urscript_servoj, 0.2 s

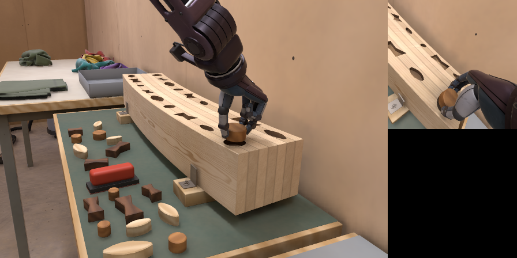R joints 43 95 -96 76 3 19 98, 316 -569 932, 3 12 -99, 99 -15 1, 33, tips 12 16 104, 20 62 106, 5 62 105, -9 35 49, -18 34 44. Torso joints 791. Base. Camera -178 -921 1126, 70 64 -31, 68 -73 1
servoj([0.7492, 1.6500, -1.6699, 1.3194, 0.0509, 0.3297, 1.7071])
rq_move(149)
set_thumb([0.012, 0.016, 0.104])
set_index([0.020, 0.062, 0.106])
set_middle([0.005, 0.062, 0.105])
set_ring([-0.009, 0.035, 0.049])
set_little([-0.018, 0.034, 0.044])
set_torso([0.791])
set_base([0.000, 0.000, 0.0000])

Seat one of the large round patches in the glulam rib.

servoj([0.6993, 1.6672, -1.6070, 1.3832, -0.0866, 0.2306, 1.8017])
rq_move(196)
set_thumb([0.012, 0.022, 0.103])
set_index([0.019, 0.058, 0.105])
set_middle([0.005, 0.059, 0.104])
set_ring([-0.009, 0.036, 0.048])
set_little([-0.018, 0.035, 0.044])
